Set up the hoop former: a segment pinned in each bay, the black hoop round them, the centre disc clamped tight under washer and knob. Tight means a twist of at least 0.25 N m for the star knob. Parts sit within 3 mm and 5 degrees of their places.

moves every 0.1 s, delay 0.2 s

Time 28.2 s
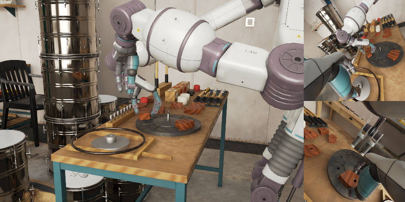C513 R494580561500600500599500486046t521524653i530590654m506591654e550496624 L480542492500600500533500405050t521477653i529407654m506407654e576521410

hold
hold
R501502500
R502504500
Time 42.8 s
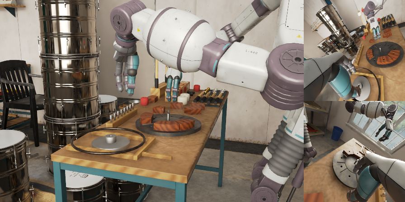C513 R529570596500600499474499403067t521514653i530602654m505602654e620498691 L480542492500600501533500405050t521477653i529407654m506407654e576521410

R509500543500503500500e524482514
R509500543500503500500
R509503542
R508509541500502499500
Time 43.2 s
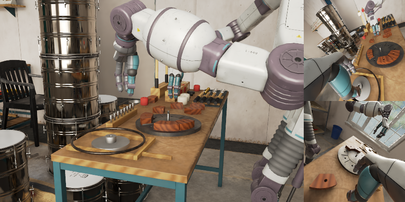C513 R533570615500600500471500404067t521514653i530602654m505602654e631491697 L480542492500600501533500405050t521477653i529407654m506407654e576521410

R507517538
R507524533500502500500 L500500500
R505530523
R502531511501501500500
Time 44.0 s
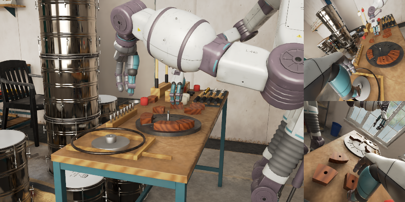C513 R538585637501600499467500406067t521514653i530602654m505602654e640491698 L481542492500600500533500405050t521477653i529407654m506407654e576521410

hold
hold
Rt500504500i500496500m500497500
Rt500508500i500493500m500494500
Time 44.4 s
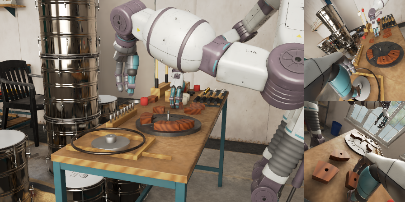C513 R537589637500600500467500406067t521514653i530602654m505602654e640492698 L480542492500600500533500405050t521477653i529407654m506407654e576520410

Rt500510500i500490500m500491500
Rt500510500i500490500m500489500
Rt500504500i500497500m500499500
Rt501511498i500494499m500499499
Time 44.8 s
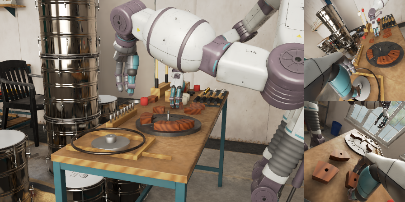C513 R537589637500600500467500406054t522521653i530595654m505596654e640492698 L480542492500600500533500405050t521477653i529407654m506407654e576520410

Rt501520496i500489498m501497499
Rt502521496i500487498m501495499
Rt502521496i500484497m500492499
Rt502521496i499483497
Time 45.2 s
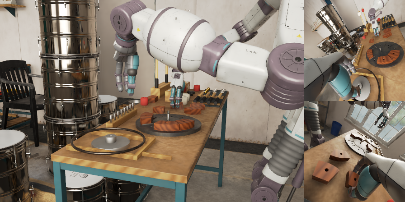C513 R537589637500600500467500406047t522526653i530592654m506593654e640492698 L480542492500600500533500405050t521477653i529407654m506407654e576520410

hold
hold
hold
R500494500
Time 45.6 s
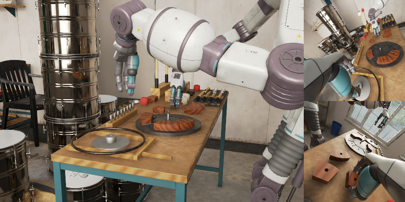C513 R537589637500600500467500406046t521525653i530592654m505592654e640492698 L480542492500600500533500405050t521477653i529407654m506407654e576520410

R500487500
R500478500
R499473497
R495469488500502500500
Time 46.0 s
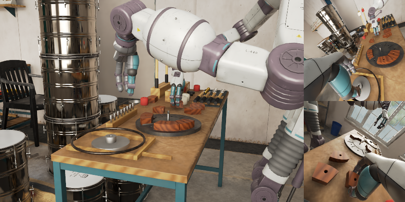C513 R537585637500600500467500406046t521525653i529591654m505592654e640491698 L480542492500600500533500405050t521477653i529407654m506407654e576521410

R491470478500504500500
R488477470500505500500e488498500
R487484465499505500500e484502498
R486491462499506500500
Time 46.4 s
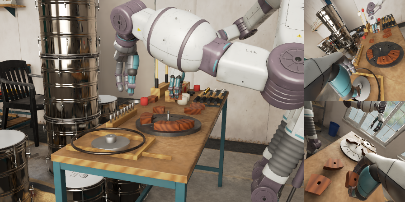C513 R535573631500600500463500407046t521525653i529591654m505592654e640488700 L481542492500600500533500405050t521477653i529407654m506407654e576520410

R486495461500507500500
R485498461500507500500
R485499461500506500500
R485500461500506501500
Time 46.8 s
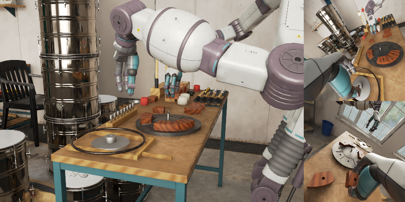C513 R529570616501600500455501411046t521525653i529591654m505592654e632490698 L480542492500600500533500405050t521477653i529407654m506407654e576521410

R485500461500506501500
R485500461499507501500
R485500460499507501500e476516483
R485500460500506501500
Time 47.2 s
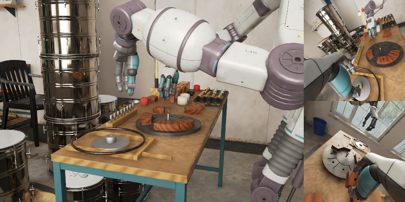C513 R523570600501600500447501415046t521525653i529591654m505592654e623497692 L480542492500600500533500405050t521477653i529407654m506407654e576521410

R484499461500506501500
R485500461500506500500
R485499461500507500500
R486499461500507501500
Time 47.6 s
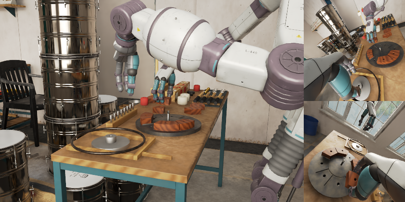C513 R516570583500600500439500421046t521525653i529591654m505592654e613504684 L480542492500600500533500405050t521477653i529407654m506407654e576521410

R486500461500506501500
R486500461500506501500
R485500461500507501500
R486500462500507501500e479515469
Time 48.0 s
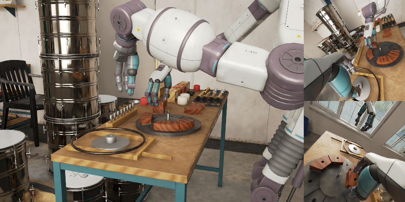C513 R510570567501600500432500426046t521525653i529591654m505592654e604513674 L480542492500600500533500405050t521477653i529407654m506407654e576521410

R486501462500506500500
R486506463500506501500
R487515465500506501500
R491521473501504501500
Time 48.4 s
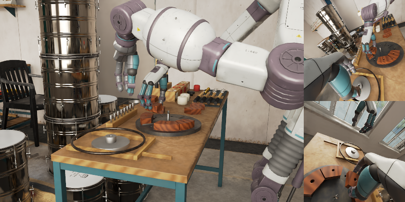C513 R504570552501600500426500433046t521525653i529591654m505592654e594519661 L480542492500600500533500405050t521477653i529407654m506407654e576520410

R494522483500502501500
R498520493500501500500
R499517499
R500509500500500501500
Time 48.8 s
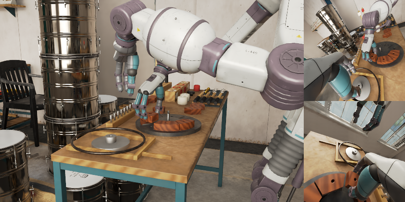C513 R500579542500600500422500437046t521525653i529591654m505592654e591526649 L480542492500600500533500405050t521477653i529407654m506407654e576520410

hold
hold
hold
R500502501
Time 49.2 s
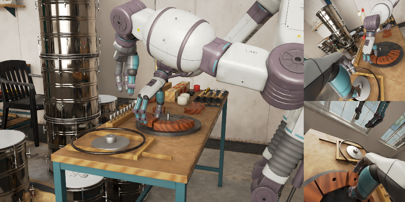C513 R500582541500600500422500438046t521525653i529591654m505592654e592527648 L480542492500600500533500405050t521477653i529407654m506407654e576521410

R500504502500501500500
R500505501
R500504500
R500503500
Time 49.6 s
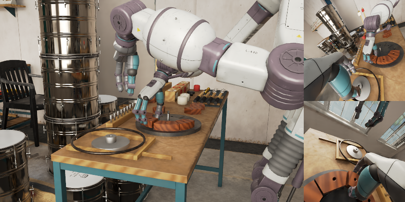C513 R500583542500600500421500438046t521525653i529591654m505592654e592528648 L480542492500600500533500405050t521477653i529407654m506407654e576521410

R501503500
R501502501
R502501501
R502499502
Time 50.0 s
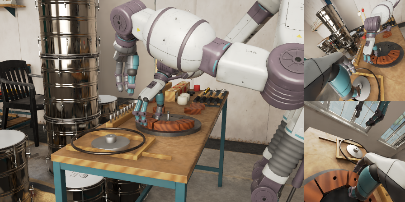C513 R500584542500600500421500438046t521525653i529591654m505592654e593528647 L480542492500600500533500405050t521477653i529407654m506407654e576521410

R503500502
hold
hold
hold
